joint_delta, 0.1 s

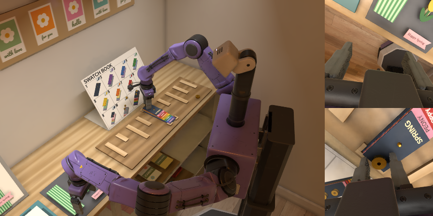R joints 139 13 -6 93 6 -53 148, 532 -352 47, 0 0 -100, -61 79 0, 38. L joints 135 47 36 89 -34 -89 50, 544 340 123, 0 0 -100, 0 -100 0, 94. Torso joints 680. Camera 69 904 1150, 22 -73 -65, -96 -28 0

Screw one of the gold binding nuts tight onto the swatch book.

R500498499500503500505498
